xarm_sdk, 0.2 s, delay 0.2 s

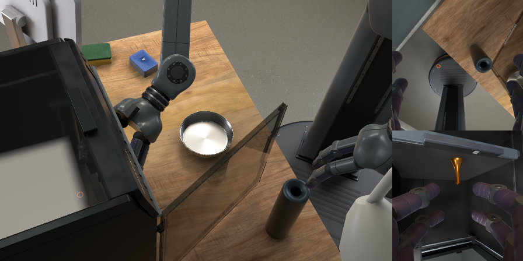R 666 -545 977, 85 -29 -45, 33 94 2, 46, tips 22 -34 176, 22 31 176, -22 31 176, -22 -31 176. L 594 -39 1159, 0 0 -100, 0 -100 0, 151, tips 22 88 176, 22 -88 176, -22 -88 176, -22 88 176. Camera 1107 -204 1907, -55 -17 -82, -39 92 7
right.set_servo_cartesian([665.7, -545.2, 977.3, 177.8, 63.5, 158.8])
right.set_gripper_position(256)
right.move_thumb(22.1, -34.1, 175.9)
right.move_index(22.1, 30.6, 175.8)
right.move_middle(-22.1, 30.6, 175.8)
right.move_ring(-22.1, -30.7, 175.8)
left.set_servo_cartesian([594.0, -39.4, 1158.7, -180.0, 0.0, 0.0])
left.set_gripper_position(850)
left.move_thumb(22.1, 87.6, 175.9)
left.move_index(22.1, -87.7, 175.8)
left.move_middle(-22.1, -87.7, 175.8)
left.move_ring(-22.1, 87.7, 175.8)

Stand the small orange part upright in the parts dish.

right.set_servo_cartesian([672.8, -547.5, 977.1, 180.0, 64.2, 158.8])
right.set_gripper_position(265)
right.move_thumb(22.1, -32.8, 175.9)
right.move_index(22.1, 33.3, 176.4)
right.move_middle(-22.1, 33.3, 176.4)
right.move_ring(-22.1, -33.3, 176.4)
left.set_servo_cartesian([593.6, -39.2, 1158.9, -180.0, 0.0, 0.0])
